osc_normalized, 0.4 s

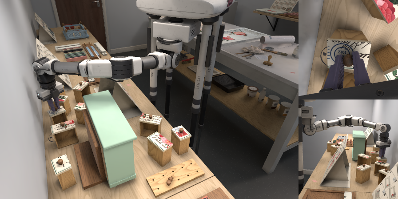R 702 -403 123, 1 0 -100, -100 9 -1, 16. Base. Camera 1205 406 718, -73 -40 -55, -48 88 0

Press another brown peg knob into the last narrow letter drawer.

[0.001, -0.003, -0.023, 0.000, 0.000, 0.000, 0.99, 0.000, 0.000, 0.000]
